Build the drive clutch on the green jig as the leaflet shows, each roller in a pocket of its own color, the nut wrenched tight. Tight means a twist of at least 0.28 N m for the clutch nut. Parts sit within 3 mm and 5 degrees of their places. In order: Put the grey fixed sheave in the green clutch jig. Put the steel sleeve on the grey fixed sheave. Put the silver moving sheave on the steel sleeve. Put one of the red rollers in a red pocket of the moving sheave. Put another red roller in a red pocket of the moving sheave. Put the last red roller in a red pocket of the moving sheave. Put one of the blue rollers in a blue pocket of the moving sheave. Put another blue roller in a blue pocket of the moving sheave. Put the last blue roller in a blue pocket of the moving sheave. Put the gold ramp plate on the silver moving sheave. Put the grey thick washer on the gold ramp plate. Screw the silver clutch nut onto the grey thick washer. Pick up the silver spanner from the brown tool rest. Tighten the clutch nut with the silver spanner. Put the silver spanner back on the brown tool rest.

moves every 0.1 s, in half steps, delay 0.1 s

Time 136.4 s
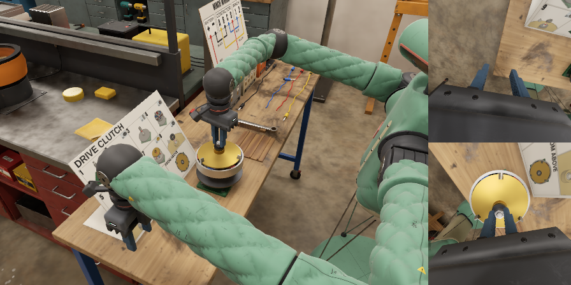C538 R503661458501600499421501562018e562619570 L457654363501600500542499591046e565616299

R502496501500588500500
R502496501500610500500
R502496501500608500500e502474487
R502496501500610500500
R502496501502610501500
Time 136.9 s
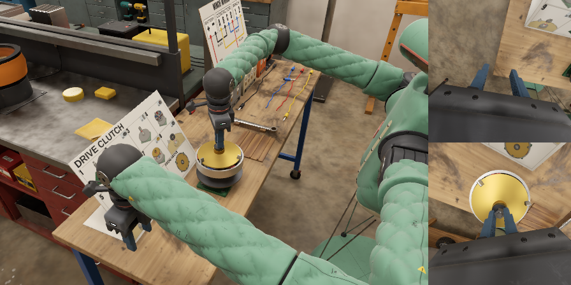C538 R503661458500600499488501599018e563615570 L457654363501600500542500591046e565616299

R502496501502610501500
R502496501500608500500
R501496503500610500500e505468485
R501496503502610501500e507464481
R501498503502612501500e507466481
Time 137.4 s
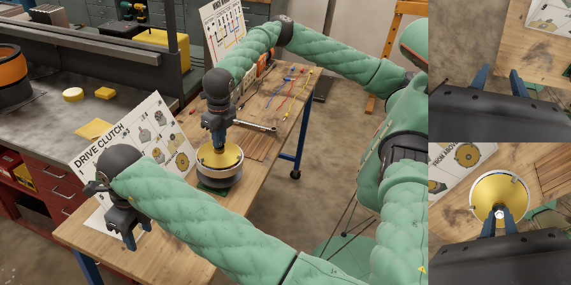C538 R503661458500600499575501566018e566606569 L457654363501600500542499591046e565616299

R501498503502610501500e508468479
R503498504502610501500e509464477
R504498502502610501500e507464477
R504498502502610501500e508462475
R504498502502612501500e509460471
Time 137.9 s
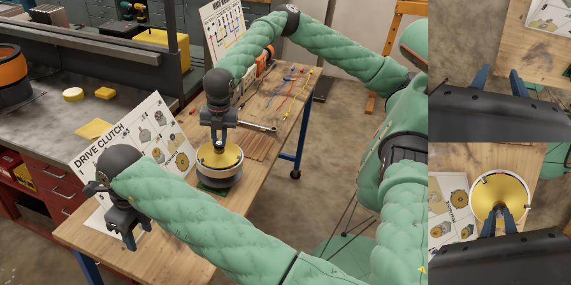C538 R502661458499600500596501473018e570595566 L457654363501600500542499591046e565616300

R505498503500608500500e510462469
R505498503500610500500
R505498503500610500500
R505498503501610498500
R505498503501608498500e512458457
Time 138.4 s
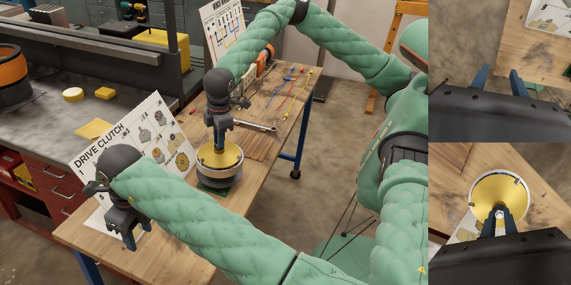C538 R502661459500600500530500405018e575583562 L457654363501600500542499591046e565616299

R505498503501608498500
R505498503503610499500
R505498503503610499500
R505498503501606498500
R505498503501610498500e519456438
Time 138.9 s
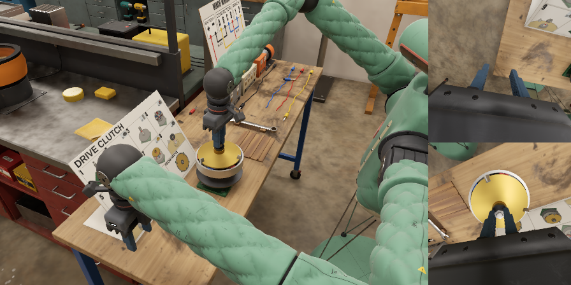C538 R503661459501600500438500422018e581570553 L457654363501600500542499591046e565616300

R505498503503608499500
R505498503503610499500
R505498503503608499500
R504498502500610500500
R504498502500610500500
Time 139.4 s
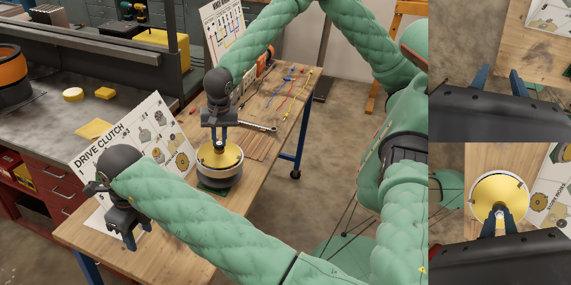C538 R503661459501600499400501508018e590556539 L457654363501600500542499591046e565616300

R504498502501600498514
R504496502503564499512
R504496502502526501500
hold
hold
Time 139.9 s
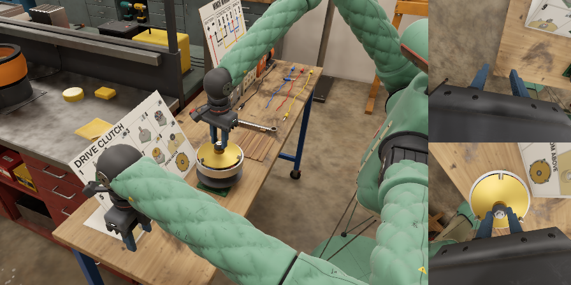C538 R503661458500600499422501562030e596549526 L457654363501600500542499591046e565616300

hold
hold
R503498499500456500500
R502498501500412500500
R503498504500394500500
